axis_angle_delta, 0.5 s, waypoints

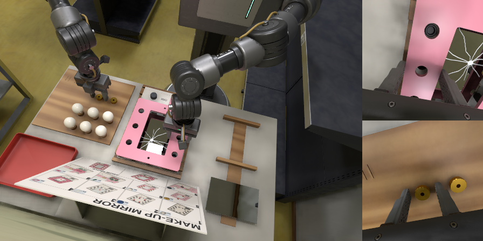R 460 -420 22, 0 0 -100, 5 100 0, 44. L 578 -77 58, 0 0 -100, -6 -100 0, 59. Base. Camera 899 -81 767, -48 0 -88, -18 98 10

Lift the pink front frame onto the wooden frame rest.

right position: 0.0 0.0 0.0
left position: -3.0 19.3 1.5; rotation: -0.98 -0.12 0.14 0.3; gripper: 5.0
